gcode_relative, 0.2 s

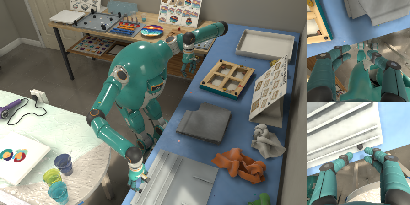R 538 -533 870, -1 0 -100, 3 -100 0, 27, tips 0 -22 146, 12 21 146, -12 21 147. L 294 137 1052, 0 1 -100, -1 -100 -1, 40, tips 0 29 146, 12 -28 147, -12 -28 147. Base. Camera 1133 -923 2027, -55 50 -67, 71 70 -7

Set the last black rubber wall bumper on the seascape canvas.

T1 G91 G1 X-0.1 Y-2.4 Z-2.4 A0.0 B0.0 C0.0 S26.7
T2 G91 G1 X0.0 Y0.0 Z0.0 A0.0 B0.0 C0.0 S40.4
